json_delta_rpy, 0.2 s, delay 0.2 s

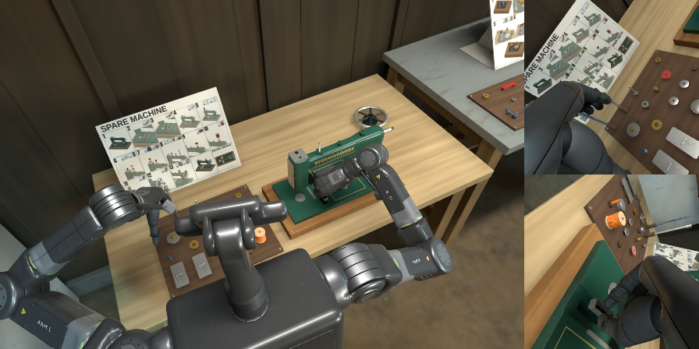R 419 -355 77, 45 3 -89, -5 100 0, 2, tips 15 34 124, 16 58 126, 7 44 67, -10 42 59, -22 41 54. L 384 121 266, 0 0 -100, -91 42 0, 96, tips 15 12 123, 21 -106 124, 4 -106 125, -13 -107 122, -28 -104 102. Base. Camera -244 28 1036, 64 -19 -75, -37 -93 -8

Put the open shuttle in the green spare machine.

{"right": {"position": {"x": 0.7, "y": -0.5, "z": -3.3}, "rotation": {"roll": 0.8, "pitch": 0.0, "yaw": 0.0}, "grip": 0.00}, "left": {"position": {"x": 0.1, "y": 0.3, "z": -0.1}}}
